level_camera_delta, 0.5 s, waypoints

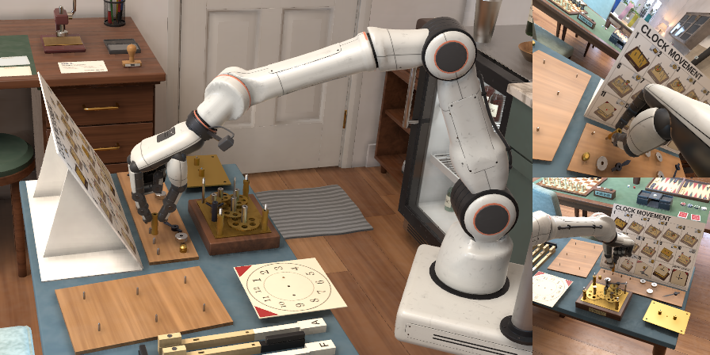R -170 834 1476, -5 100 -1, -99 -5 -12, 0, tips 21 50 177, 23 79 179, 9 62 90, -14 59 81, -31 59 73. Base. Camera 913, 3 45 89, 100 -7 0

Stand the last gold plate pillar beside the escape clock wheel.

R505471508500488500500t502512497i502489496m500502498r499503498l500501499 B500500500
